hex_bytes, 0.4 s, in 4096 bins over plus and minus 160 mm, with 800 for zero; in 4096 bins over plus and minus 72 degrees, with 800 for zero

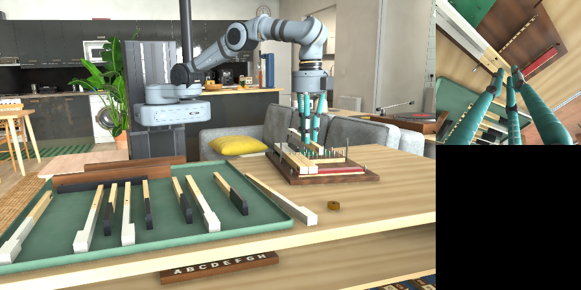R 263 195 946, 0 100 0, 100 0 5, 20. Base. Camera 303, -1 21 98, 100 4 0

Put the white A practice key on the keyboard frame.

80D7F78C1800800800EA8800800800
